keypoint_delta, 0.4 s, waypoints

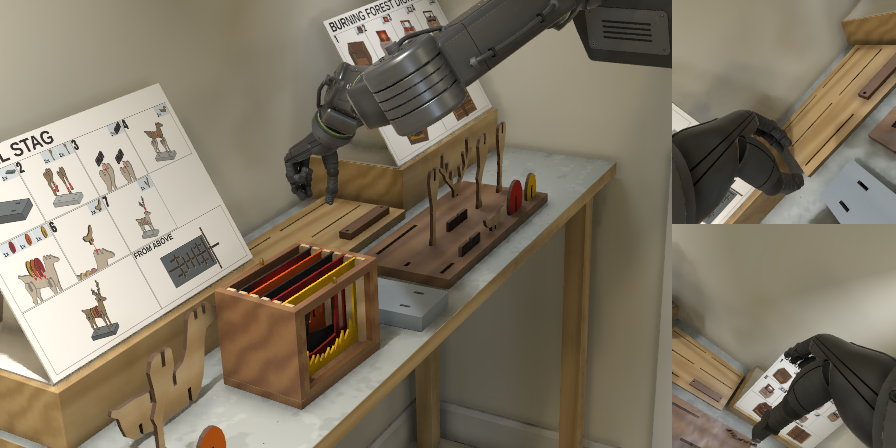R 109 244 1818, 0 100 0, -82 0 57, 81, tips 13 -10 103, 18 89 104, 3 89 105, -11 90 102, -24 88 86. L -59 585 1561, 1 100 -1, 76 -2 -65, 36, tips 12 -15 105, 20 -63 106, 5 -64 106, -9 -34 55, -18 -33 50. Base. Camera 763, -2 38 93, 100 5 0

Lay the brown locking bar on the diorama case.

R500500501500500499500500499 L546523661505500503491498500t500502500i500499500m500499500r500500500l500500500 B500500500
